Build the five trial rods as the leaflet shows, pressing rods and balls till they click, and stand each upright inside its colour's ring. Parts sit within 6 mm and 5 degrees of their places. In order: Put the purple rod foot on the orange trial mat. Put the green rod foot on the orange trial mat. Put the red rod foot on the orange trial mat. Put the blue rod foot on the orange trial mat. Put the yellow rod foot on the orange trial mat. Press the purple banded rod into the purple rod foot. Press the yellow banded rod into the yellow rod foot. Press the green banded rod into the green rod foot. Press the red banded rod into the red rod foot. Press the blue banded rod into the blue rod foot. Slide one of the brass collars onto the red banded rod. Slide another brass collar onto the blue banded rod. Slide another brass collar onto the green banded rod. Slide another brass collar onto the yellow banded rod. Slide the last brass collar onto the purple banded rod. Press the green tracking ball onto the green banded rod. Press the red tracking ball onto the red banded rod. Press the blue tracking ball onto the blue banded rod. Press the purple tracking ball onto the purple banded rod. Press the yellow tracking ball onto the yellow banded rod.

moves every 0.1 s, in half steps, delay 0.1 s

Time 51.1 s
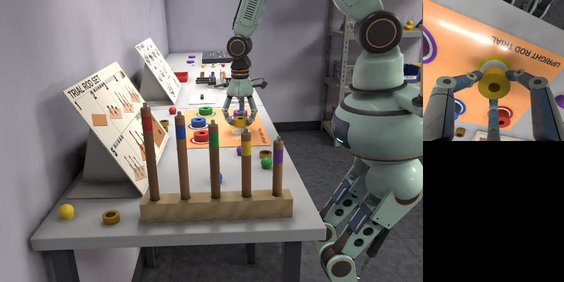C520 R519596558499600500482500402047t500469646i527516646m473516646e557455548

R504528499
R504528499
R502522501t500516494i479488491m520490492
Rt500505498i493496498m507496498
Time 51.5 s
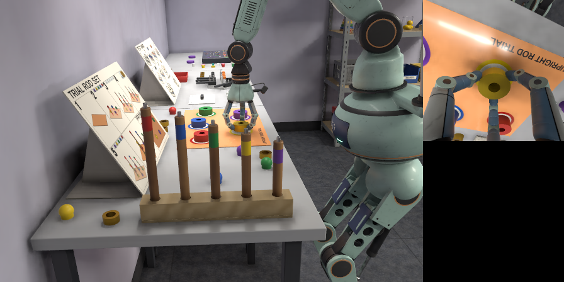C520 R519601558500600500482500402047t500469646i527516646m473516646e554458548

R500502500t500499500i501500500m499500500
Rt500497500i502501500m498501500
Rt500495500i504502500m496502500
Rt500492500i507504500m493504500
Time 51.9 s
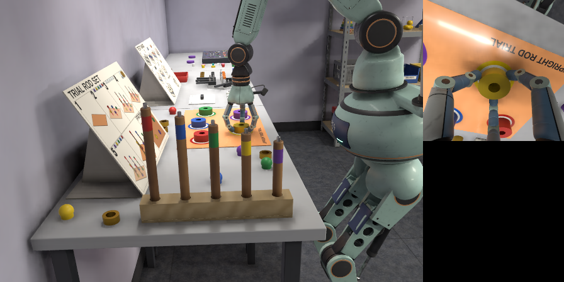C520 R519602558499600500482500402052t500466646i529517646m471517646e553459549

Rt500494500i507504500
Ri504502500
Rm499500500
hold
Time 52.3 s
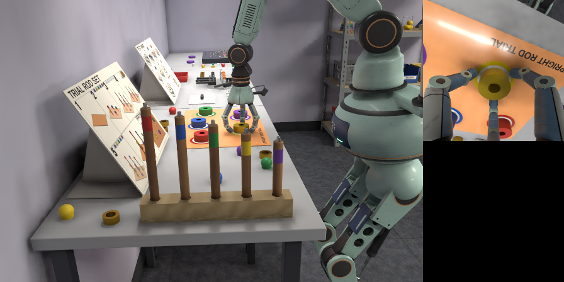C520 R519602558499600500482500402067t500459646i536521646m464520646e553459549

hold
R500480500
R501460498t500505500i495497500m505498500
R504452482t500511500i490494500m510495500
R505450463t500511500i490494500m510494500
